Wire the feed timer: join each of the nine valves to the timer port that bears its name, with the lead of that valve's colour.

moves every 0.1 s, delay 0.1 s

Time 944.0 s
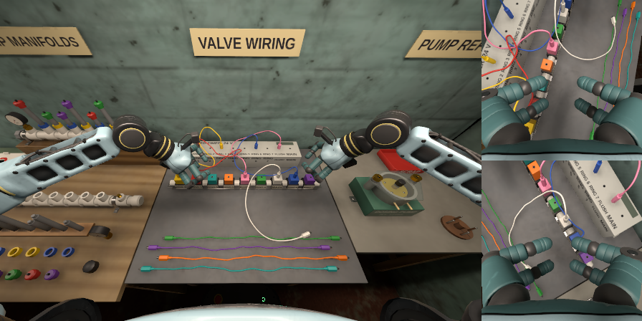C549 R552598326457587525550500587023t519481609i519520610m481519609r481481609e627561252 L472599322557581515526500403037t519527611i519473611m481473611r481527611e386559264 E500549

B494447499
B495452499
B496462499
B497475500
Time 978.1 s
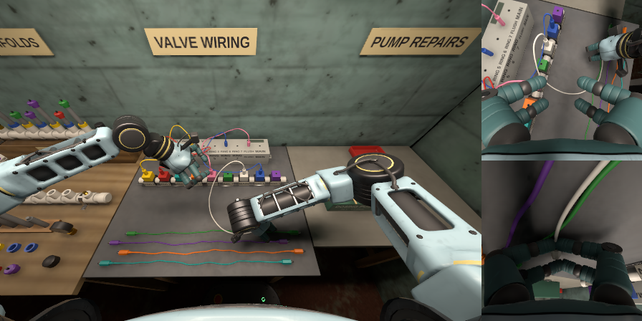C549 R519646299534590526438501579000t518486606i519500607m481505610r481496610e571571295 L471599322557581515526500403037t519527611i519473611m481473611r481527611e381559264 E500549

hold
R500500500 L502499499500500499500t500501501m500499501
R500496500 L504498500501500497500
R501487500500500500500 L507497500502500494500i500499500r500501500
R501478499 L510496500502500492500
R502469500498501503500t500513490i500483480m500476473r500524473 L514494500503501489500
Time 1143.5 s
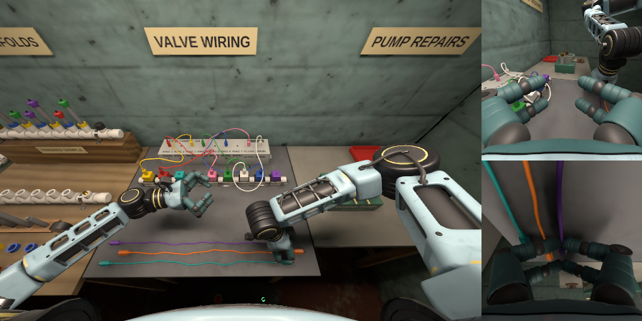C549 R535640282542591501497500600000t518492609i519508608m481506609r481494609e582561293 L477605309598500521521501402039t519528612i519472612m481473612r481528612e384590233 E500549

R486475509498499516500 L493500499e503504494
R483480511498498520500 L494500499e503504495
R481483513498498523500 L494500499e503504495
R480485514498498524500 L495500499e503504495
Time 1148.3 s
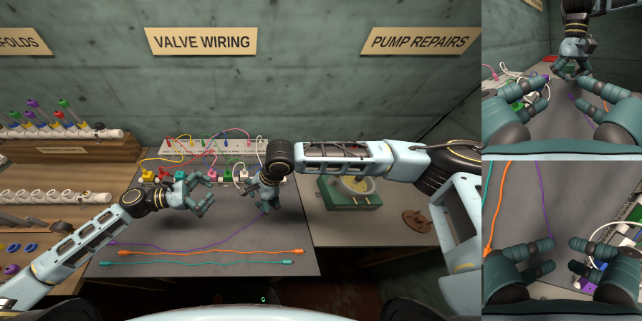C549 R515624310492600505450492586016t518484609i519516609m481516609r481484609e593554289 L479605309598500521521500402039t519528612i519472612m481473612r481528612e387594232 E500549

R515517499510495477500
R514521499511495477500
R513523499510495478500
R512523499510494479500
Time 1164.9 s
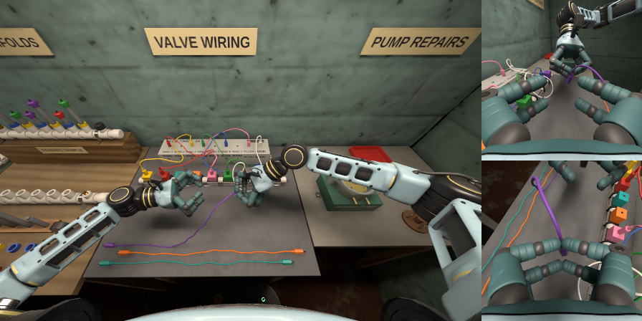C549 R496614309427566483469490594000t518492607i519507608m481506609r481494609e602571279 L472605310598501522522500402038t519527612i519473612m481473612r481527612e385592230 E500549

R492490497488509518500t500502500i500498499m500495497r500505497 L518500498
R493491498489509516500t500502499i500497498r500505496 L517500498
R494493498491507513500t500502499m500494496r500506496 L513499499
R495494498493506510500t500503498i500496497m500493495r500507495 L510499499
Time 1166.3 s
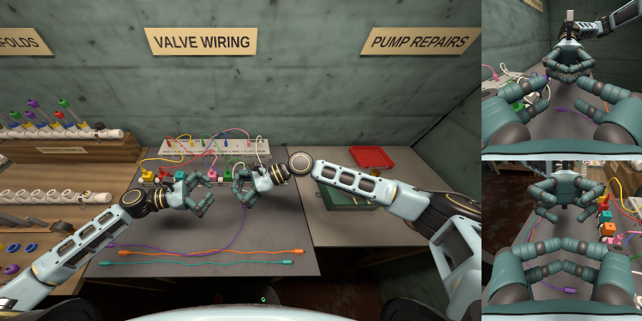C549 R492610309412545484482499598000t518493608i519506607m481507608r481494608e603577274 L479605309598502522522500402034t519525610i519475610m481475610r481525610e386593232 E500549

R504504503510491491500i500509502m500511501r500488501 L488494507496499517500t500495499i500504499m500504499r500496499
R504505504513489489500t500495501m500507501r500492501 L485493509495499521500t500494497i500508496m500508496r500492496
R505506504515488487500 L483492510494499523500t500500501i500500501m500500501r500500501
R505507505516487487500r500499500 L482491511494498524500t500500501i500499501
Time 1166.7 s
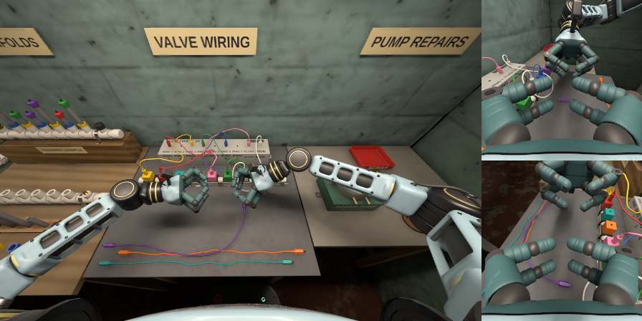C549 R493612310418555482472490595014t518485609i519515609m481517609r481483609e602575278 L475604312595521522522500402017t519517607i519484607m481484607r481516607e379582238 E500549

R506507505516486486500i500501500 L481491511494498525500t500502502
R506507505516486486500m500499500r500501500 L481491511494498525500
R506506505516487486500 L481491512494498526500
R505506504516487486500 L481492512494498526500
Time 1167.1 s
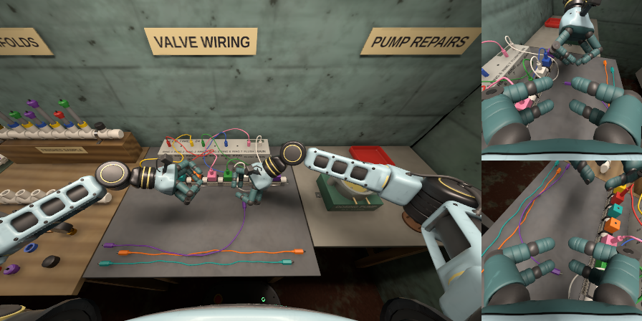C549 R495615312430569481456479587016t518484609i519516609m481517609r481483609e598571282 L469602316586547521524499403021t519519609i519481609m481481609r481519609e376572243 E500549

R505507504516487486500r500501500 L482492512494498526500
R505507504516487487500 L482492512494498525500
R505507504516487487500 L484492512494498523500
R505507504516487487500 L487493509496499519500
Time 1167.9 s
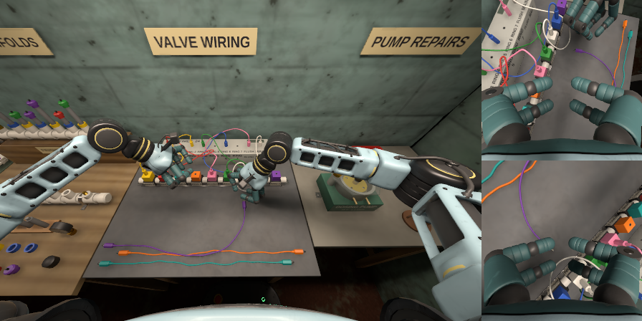C549 R499620315459591494425470560016t518484609i519516609m481516609r481484609e591564288 L459599322557580516527500404022t519519609i519481609m481481609r481519609e380571255 E500549

R506507504517487487500
R506507503516487487500 L501499499
R505508503516487487500
R504509503516487486500
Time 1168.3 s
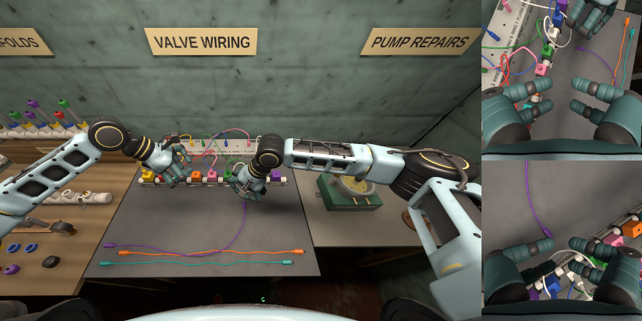C549 R501623317473596505414473543016t518484609i519516609m481516609r481484609e588561291 L459599322557581516527500404022t519519609i519481609m481481609r481519609e380571256 E500549

R503512502516487486500
R503514501516487486500
R502516500516487487500
R501518499516486487500
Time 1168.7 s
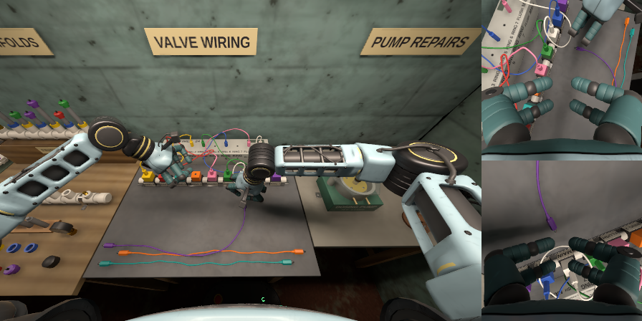C549 R502627318486597519405481525016t518484609i519516609m481516609r481484609e583560293 L459599322557581516527500404022t519519609i519481609m481481609r481519609e380571256 E500549

R501519499516486487500e481499507
R500519498516487487500e480499507
R501518498515488488500
R501514498512491490500
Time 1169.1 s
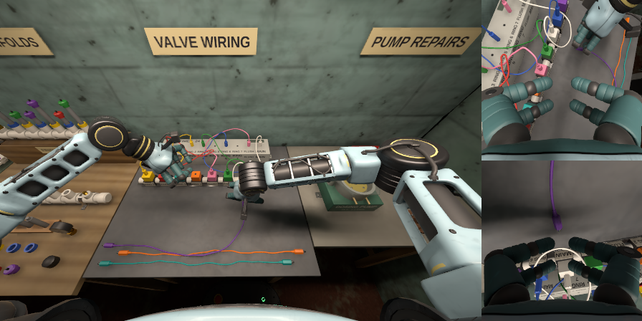C549 R502633318495594535401492508016t518484609i519516609m481516609r481484609e577560295 L459599322557581516527500404022t519519609i519481609m481481609r481519609e380571256 E500549

R501510499509493493500
R501506499
hold
hold
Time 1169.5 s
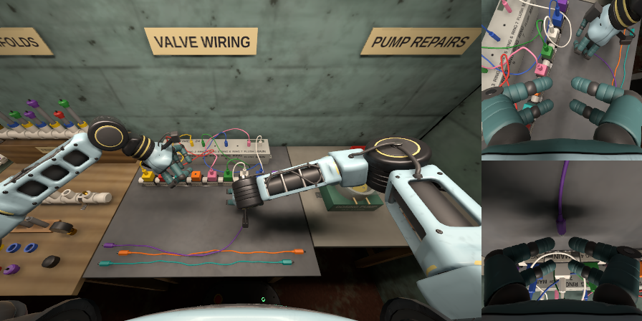C549 R503637318500590544400500500016t518484609i519516609m481516609r481484609e575560296 L459599322557581516527500404022t519519609i519481609m481481609r481519609e380571256 E500549

hold
hold
R501504496500498500500
R501509493500497500500
R501516490500496500500
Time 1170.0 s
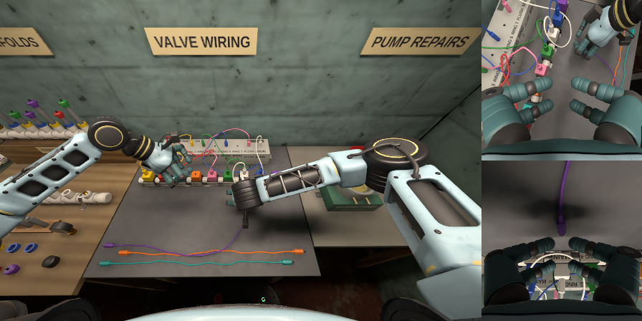C549 R503637318499590544400500499016t518484609i519516609m481516609r481484609e575561296 L459599322557581516527500404022t519519609i519481609m481481609r481519609e380571256 E500549

R501521489500495500500
R501521491
R501519494
R501514497
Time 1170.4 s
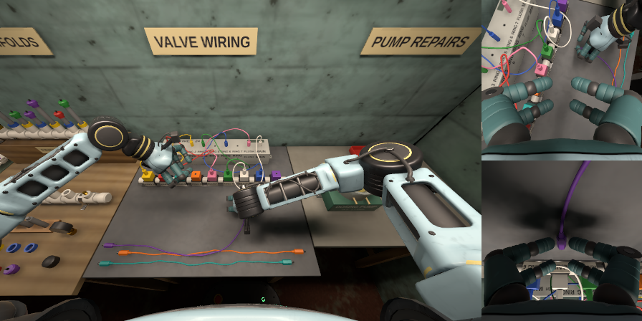C549 R503644315498590544400500494016t518484609i519516609m481516609r481484609e574565295 L459599322557581516527500404022t519519609i519481609m481481609r481519609e380571256 E500549

R501510498
hold
hold
hold
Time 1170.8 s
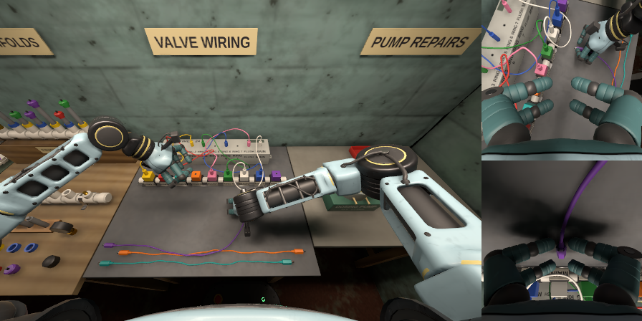C549 R503646315497590543400500494015t518484608i519516608m481516609r481484609e574566295 L459599322557581516527500404022t519519609i519481609m481481609r481519609e380571256 E500549

R502505499501500500500t500503502i500497502m500495500r500505500
hold
Rt500504501r500505500
Rt500504501i500497501m500495500r500505500
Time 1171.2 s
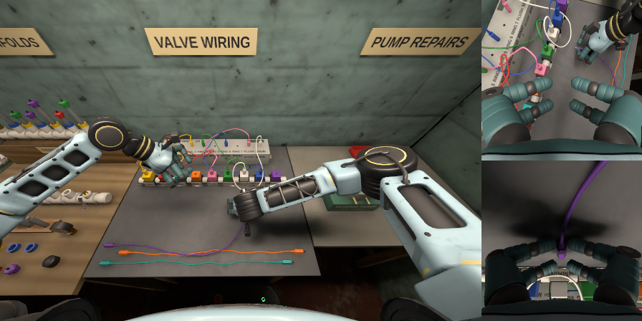C549 R503646315497590543400500494010t518487608i519513607m481513609r481487609e574566295 L459599322557581516527500404022t519519609i519481609m481481609r481519609e380571256 E500549

Ri500497501m500495500r500505500
Rt500503502i500497502m500495500r500505500
Rt501503502i500497502m500495500r500505500
Rt501498502m500495500r500505500
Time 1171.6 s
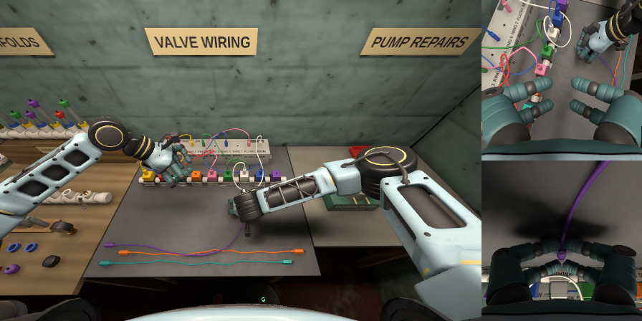C549 R503646315497590543400500494002t518492607i519510607m481508609r481493609e574566295 L459599322557581516527500404022t519519609i519481609m481481609r481519609e380571256 E500549

Ri500502502m500495500r500505500
Rm500495500r500506500
Rm500494499r500506499
Rt499501501i500498500m500495496r500505496
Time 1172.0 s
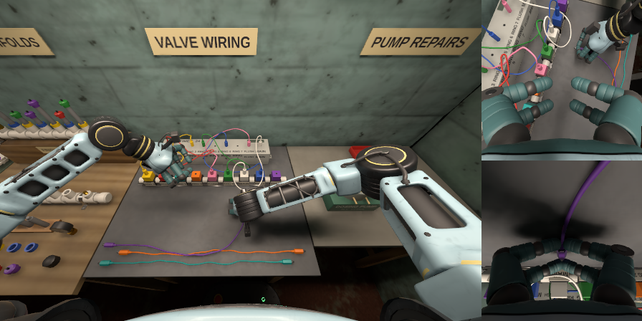C549 R503646315497590544400500494002t519492607i519510607m481506611r481495611e574566295 L459599322557581516527500404022t519519609i519481609m481481609r481519609e380571256 E500549

Ri500497499r500505495
hold
hold
Rm500495496
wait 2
R501502499t500500501i500499501m500496497r500504497
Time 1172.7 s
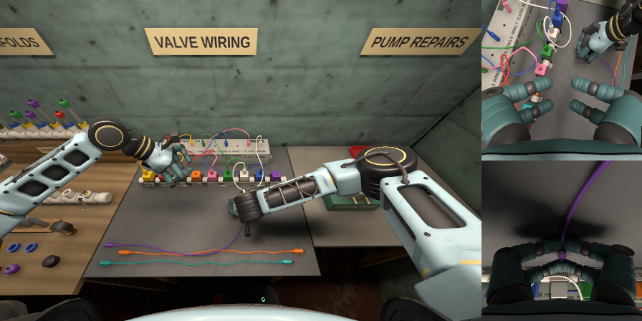C549 R503646315497590544400500494001t518492607i519509606m481506610r481495610e574566295 L459599322557581516527500404022t519519609i519481609m481481609r481519609e380571256 E500549

R501500499t500496501i500502501m500502498r500498498
R501498499t500493502i500506502m500508499r500492499
R501497499t500492502i500507502m500510499r500490499
R501497500t500493502i500507503m500508500
R501497500t501494502i500506503
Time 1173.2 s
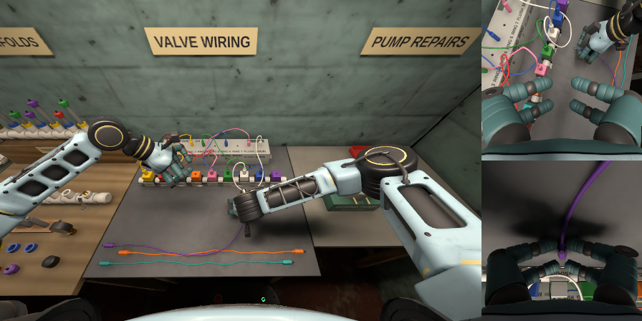C549 R503645315497590544400500494013t518485608i519515608m481514609r481486609e574565295 L459599322557581516527500404022t519519609i519481609m481481609r481519609e380571256 E500549

R501498501t501497501i500502501
Rt501500500i500501501
R500500502t500501500
R500502502
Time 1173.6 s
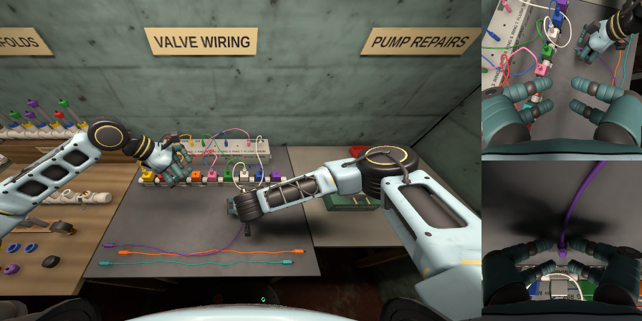C549 R503645315497590544400500494018t519483609i519517609m481516609r481484609e574565295 L459599322557581516527500404022t519519609i519481609m481481609r481519609e380571256 E500549

R501504501i500499500
R501506499t500501500
hold
hold
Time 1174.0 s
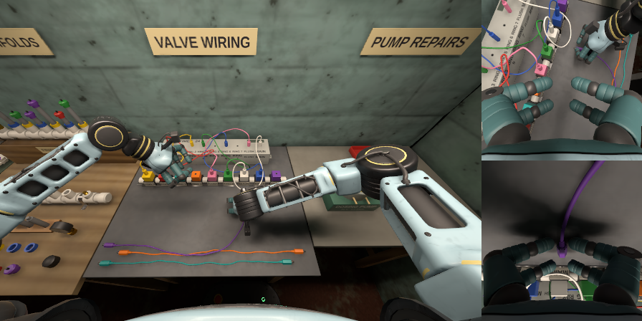C549 R503646316497590544400500494016t519484608i519516608m481516609r481484609e574566295 L459599322557581516527500404022t519519609i519481609m481481609r481519609e380571256 E500549

hold
Rt500504501i500496501m500495500r500505500
hold
Rt500504501i500496501
Rt500504501i500496501m500495500r500505500
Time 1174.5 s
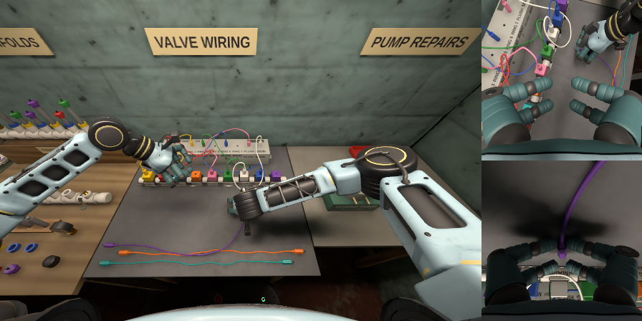C549 R503646316497590544400500494008t519488608i519512608m481512609r481488609e574566295 L459599322557581516527500404022t519519609i519481609m481481609r481519609e380571256 E500549

Ri500496501m500495500r500505500
Rt500503501m500495500
Rt500501502i500501502m500495500r500505500
Rt500498502m500495501r500505501
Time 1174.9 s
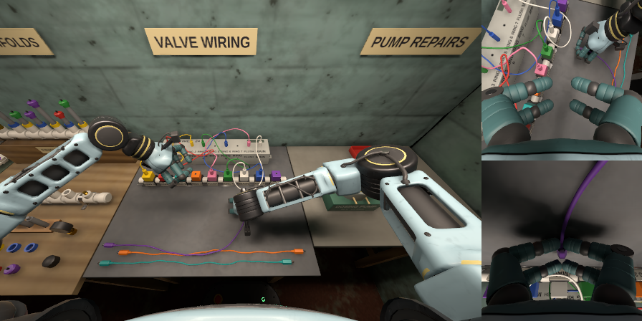C549 R503646316497590544400500494002t519491607i519509608m481507609r481493609e574566295 L459599322557581516527500404022t519519609i519481609m481481609r481519609e380571256 E500549

Rm500495500r500505500
Rm500494499r500506499
Rt500502500i500497499m500494495r500506495
Rt500509494i500486490m500484484r500516484
Rt500514487i500479479m500477472r500523472
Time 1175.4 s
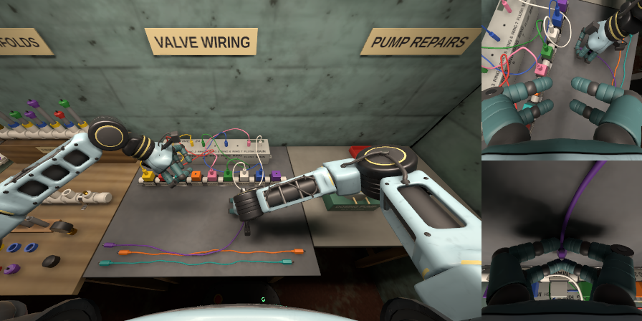C549 R503646316497590544400500494000t519492607i519508607m481505610r481495610e574566295 L459599322557581516527500404022t519519609i519481609m481481609r481519609e380571256 E500549

Rt500515486i500478476m500476469r500524469
Rt500514488i500480479m500477472r500523472
Rt500514488i500480479
Ri500480478m500477472r500523472
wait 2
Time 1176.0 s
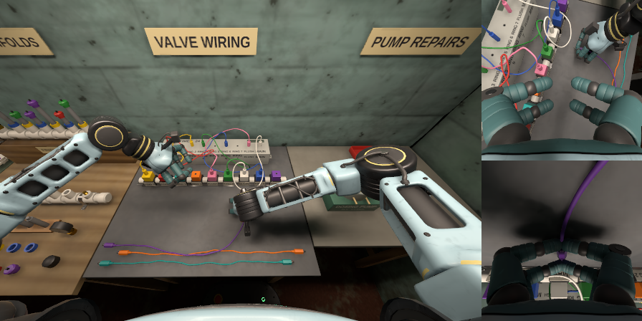C549 R503646316497590544400500494000t519493606i519507606m481504609r481496609e574566295 L459599322557581516527500404022t519519609i519481609m481481609r481519609e380571256 E500549

R502502499498502500500 L501500499501500499500t500509503i500491503m500492503r500509503
R502501499496504500500 L502500498501500498500
R502499499492508500500 L503501497501500496500t500507502
R503498499489511500500 L503501496502501494500
R503496499486514501500t500513488i500480479m500478473r500522473e499497501 L504502494502501491500
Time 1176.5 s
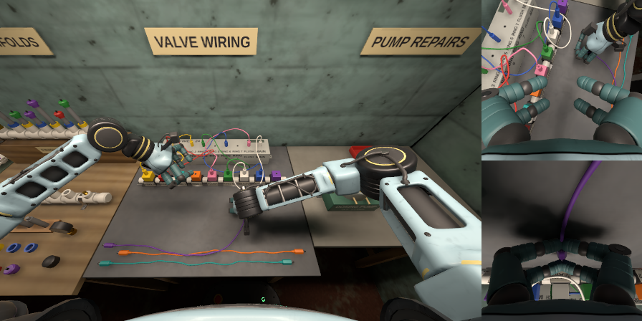C549 R503646316500592539400500499000t519493606i519507606m481504609r481496609e574566295 L459599322559579516527500404038t519527612i519473612m481474612r481527611e379571254 E500549

R503496498484515502500t500511491i500483484m500480479r500520479 L504502493503501489500m500499500
R503495498483516503500t500510492i500485486m500481481r500519481 L505503492503501488500
R503496498482516503500 L505504492503500487500
R503496498482516504500 L505504492503500486500
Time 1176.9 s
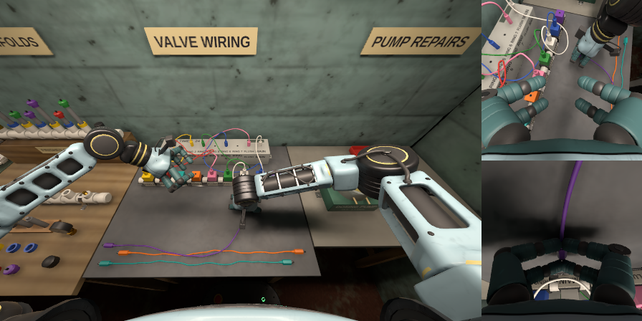C549 R504645315503598522401499516000t519493606i519507607m481505609r481496609e574566295 L460600320568571518526500403039t519527612i519473612m481473612r481527612e377570249 E500549

R502497498482517505500 L506504492503501485500
R502496497483517506500 L506504492504501485500
R501495497483517507500 L506504492504501486500
R501494497484516507500 L506504492504501486500
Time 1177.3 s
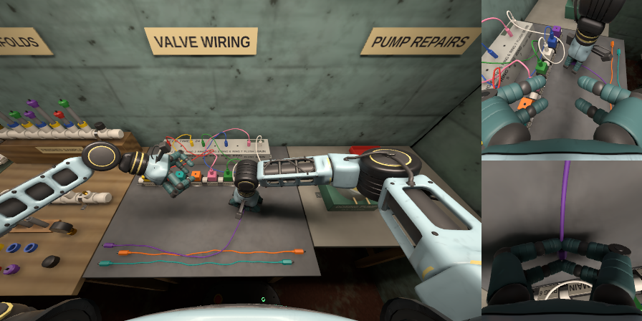C549 R504644314500600502406499534000t519493606i519507607m481505609r481496609e576568294 L462601318579559519525499403039t519527612i519473612m481473612r481527612e375568243 E500549

R501492497484516508500 L506504492504501486500
R500492496484516509500 L505504492504501486500
R500490496485516510500 L505504492503500485500
R498487497486516511500 L505504492503500485500
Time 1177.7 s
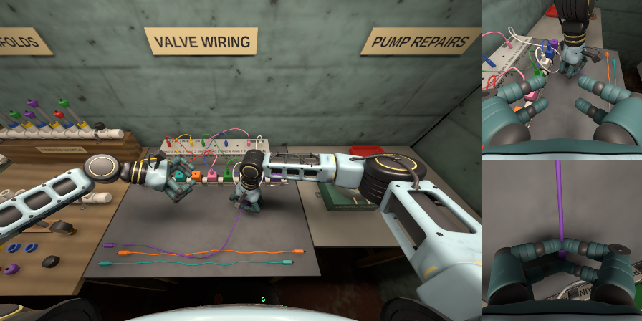C549 R504642313490598485414499551000t519493606i519507607m481505609r481496609e579570292 L464602315587545521523500403039t519527612i519473612m481473612r481527612e375569240 E500549

R497484497487516513500 L506504492503500486500e502511492
R496481497488516514500 L506505492504501486500e504515492
R494479496489516515500 L506505492504501486500e506520491
R494477497490516516500t500512490i500483483m500479478r500521478 L506504492504501486500e509527489
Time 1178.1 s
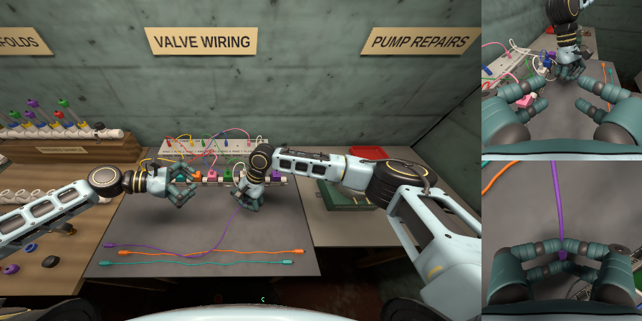C549 R502637312473593474425496566000t519493606i519507607m481505609r481496609e584572290 L466603313593529522523499403039t519527612i519473612m481473612r481527612e376573237 E500549

R493477497490516516500t500511491i500483484m500480479r500520479 L506504492504501486500e513534486
R494477497490516516500t500512489i500482481m500479476r500521476 L506504492503501486500e517538484
R494477496490516516500t500514487i500480478m500477473r500523473 L507504492503500487500e519538484
R493477496490516516500i500479476m500476471r500523471 L509504493503500488500
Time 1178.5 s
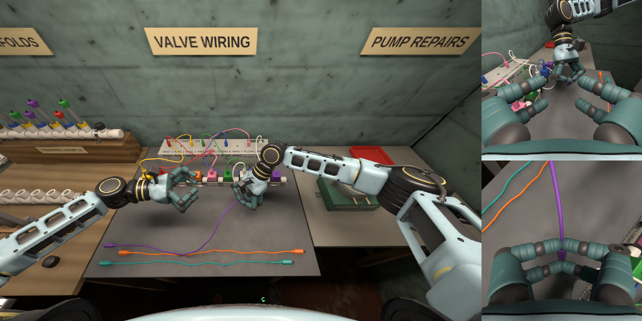C549 R499629311452583471439492579000t519493606i519507607m481504609r481496609e591574286 L468604311597513521521500402039t519527612i519473612m481473612r481527612e380584232 E500549

R493477496490516516500 L512503494503500490500
R493477496490516517500e517505486 L514502495502500492500
R493477496490516517500 L516501497501500495500
R493478496490516517500 L517500498
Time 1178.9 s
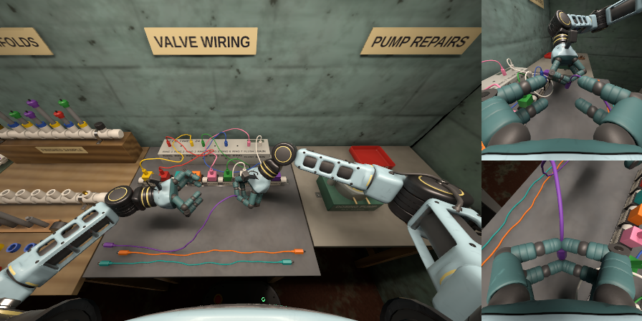C549 R496621310433570473455492589000t519493606i519506607m481504609r481496609e597575281 L471605309598502522522500402039t519527612i519473612m481473612r481527612e385592230 E500549

R493478495490515516500 L518500498
R494479495490515515500 L516500498
R494480496491514514500 L514499498
R495484496493511512500t500513488i500481480m500478475r500522475 L510499499
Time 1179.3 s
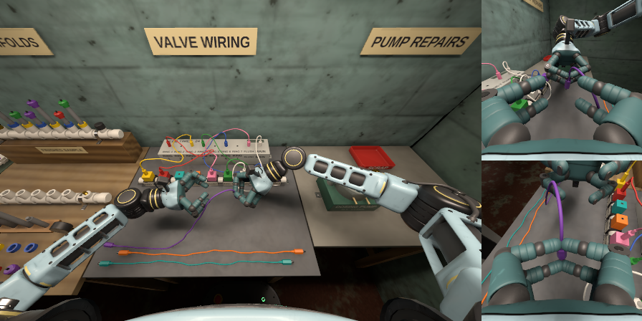C549 R493614309419554479472496596000t519493606i519506607m481504609r481496609e601578276 L477605309598500521521500402039t519527612i519473612m481473612r481527612e387594231 E500549

R496487497495508509500 L508500499
R498492498497505506500t500511491i500484484m500480480r500520480
R499496499t500510492i500485485m500481481r500519481
hold
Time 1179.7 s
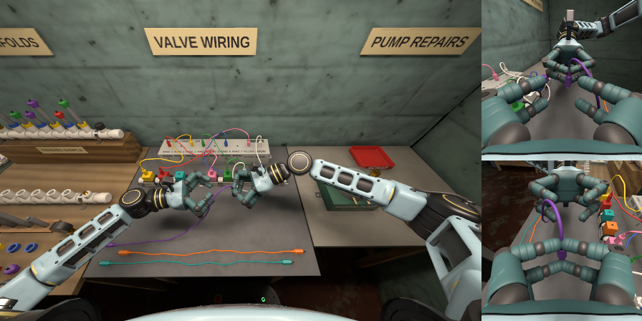C549 R492610308412545484481500598000t519493606i519507607m481504609r481496609e603579274 L479605309598501521521500402039t519527612i519473612m481473612r481527612e387595232 E500549

hold
hold
L506503499501501499500t500492497i500508497m500508497r500492497
L512508499501501498500t500494497i500509496m500509496r500491496
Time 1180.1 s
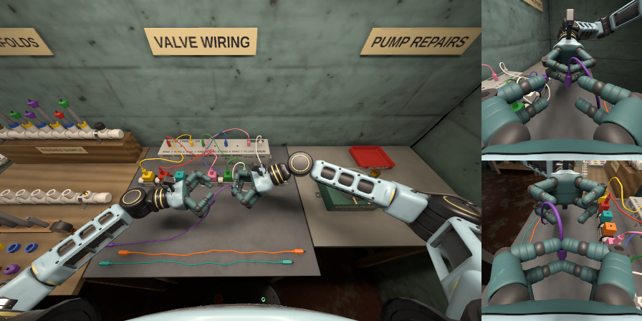C549 R492610308412544484482500598000t519493606i519507607m481504609r481495609e603579274 L479606309598500521521500402036t519526611i519473611m481474611r481526611e388595232 E500549

L522515499502501497500t500499498i500502498m500502498r500498498
L529520500502501497500t500497499i500504499m500503499r500496499
L532521499502501497500t500493496i500510495m500510495r500490495
L532520499501501497500t500496500i500503500m500503500r500497500
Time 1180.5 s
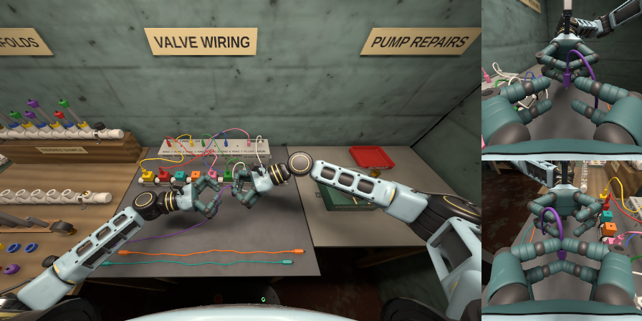C549 R492610308412544484482500598000t519493606i519507607m481504609r481495609e603579274 L487611309598496520520501402023t519520608i519481608m481480608r481519608e394602234 E500549

L528516498t500496498i500507497m500507497r500493497
L524511498t500493496i500510494m500511494r500490494
L517506499t500493496i500510494m500510494r500490494
L511503499t500496499i500505498m500505498r500495498
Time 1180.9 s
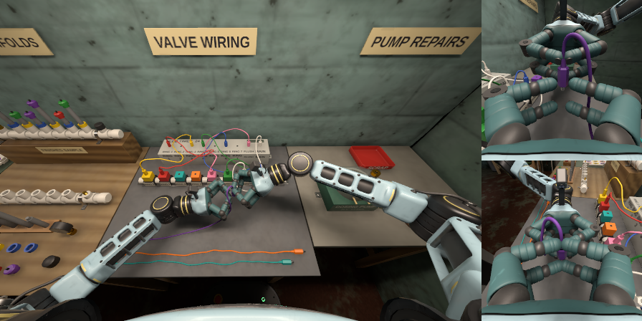C549 R492610308412544484482500598000t519493606i519507607m481504609r481495609e603579274 L495616309598494519519501402006t519513606i519491603m481491603r481509603e400607235 E500549

L506501500t500498501i500500503m500500503r500500503
Rt500511491i500483484m500480479r500520479 Lt500500502i500498505m500497505r500503505
Rt500513489i500482481m500478476r500522476 Lt500501502i500497505m500496504r500504504
Rt500514487i500480478m500477473r500523473 Lt500501502i500497504m500496503r500503503
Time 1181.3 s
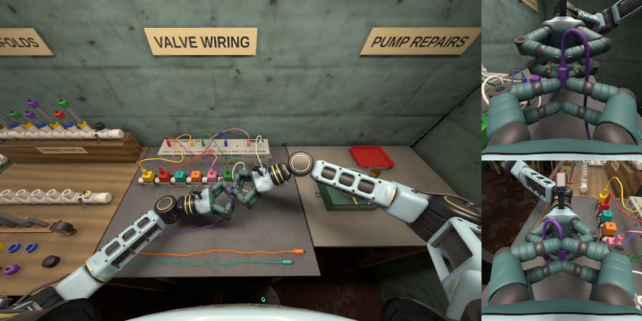C549 R492610308412544484482500598000t519493607i519506607m481504609r481496609e603579273 L496616309598494519519501402006t519512607i519490606m481490607r481510606e401607236 E500549

Rt500515486i500479476m500476471r500524471 Lm500498502
hold
Lt500498499i500503499m500503499r500497499
hold
Lm500503498
Lt500498499m500502499
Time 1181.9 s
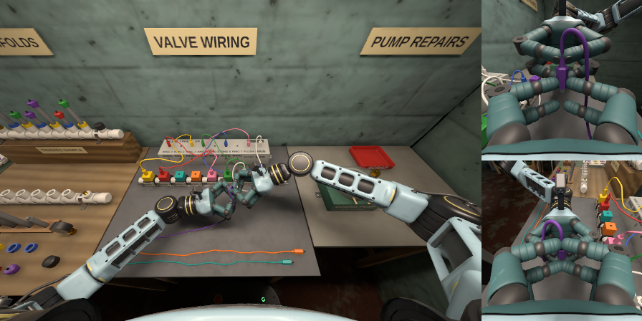C549 R492610308412544484482500598000t519493607i519506607m481504609r481496609e603579273 L497616309598495519519501402007t519512608i519489607m481491607r481509607e401607236 E500549

Li500503499
Lr500499500
L500500499m500501500
L499500499500500502500
L499500499500500503500
Rt500513488i500481480m500478475r500522475 L498499498500500505500
Rt500511491i500484484m500480480r500520480 L498499498499500505500
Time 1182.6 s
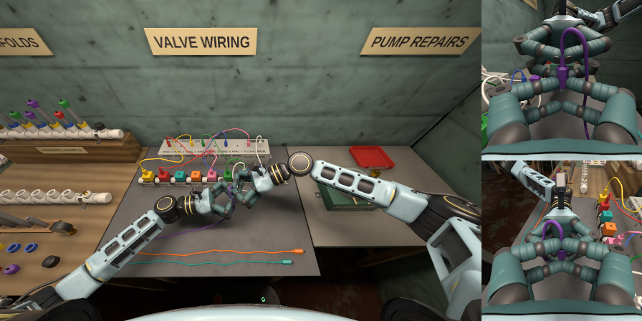C549 R492610308412544484482500598000t519493607i519506607m481504609r481496609e603579273 L496616309598496519519502402006t519512608i519490608m481492607r481508607e400606236 E500549

Ri500484485m500481481r500519481 L498499498499500506500
L498499499499500505500t500498500e489490507
hold
L499500499500500502500i500504499r500499500
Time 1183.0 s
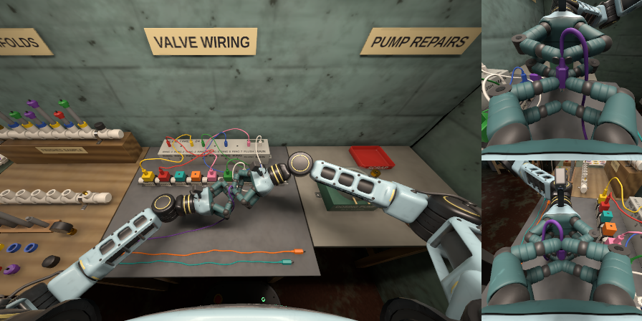C549 R492610308412544484482500598000t519493607i519506607m481505609r481495609e603579274 L496616309598502519519502402005t519511608i519490608m481492607r481508607e397603238 E500549

Lt500498499m500501500
L500500499500500501500
Lt500497499i500504498r500499500
Li500505497m500502499r500498499
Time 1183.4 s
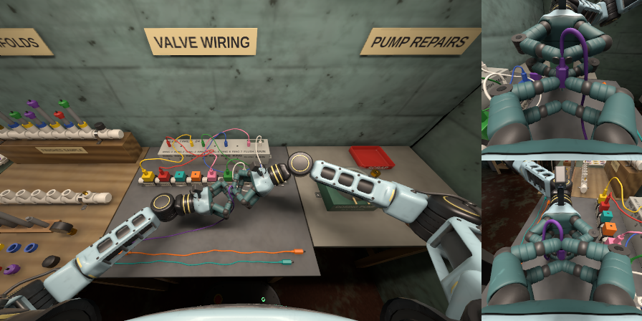C549 R492610308412544484482500598000t519493607i519507607m481505609r481495609e603579273 L495616309598504519519502402005t519511608i519490609m481493607r481507607e396603238 E500549

Lt500496498m500503499
Li500506496m500503498r500497498
hold
Lt500495497i500508495m500504498r500496497
Rt500507494i500488489m500486486r500514486
Rt500498499i500500497m500499495r500501495 Lt500494496i500509494m500505497r500495497
Rt500490502i500510502m500512500r500488500
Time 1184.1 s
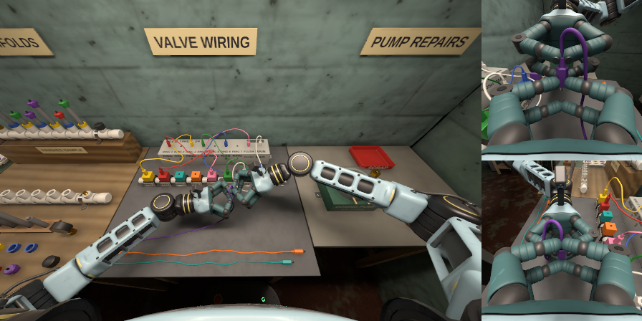C549 R492610308412544484482500598000t519492607i519507607m481505609r481495609e603579273 L495616309598504519519502402004t519511609i519490609m481494607r481506607e396603238 E500549

Rt500488502i500513502m500514500r500486500 Lt500493496i500510493m500506496r500494496
Rt500489503i500513503r500488502
Rt500495501i500507501m500507501r500493501 Lt500493495i500511492m500507495r500493495
Lt500492494i500512491r500492494
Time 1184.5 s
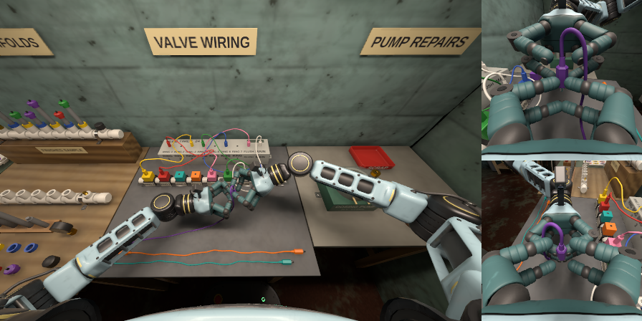C549 R492610308412544484482500598023t519480609i519519609m481518609r481482609e603579273 L496616309598504519519502402004t519510609i519490609m481495606r481506607e396603238 E500549

Rt500501500i500500501 Li500513491m500508494
Ri500499500
Lt500491493i500514489m500509493r500491493
hold
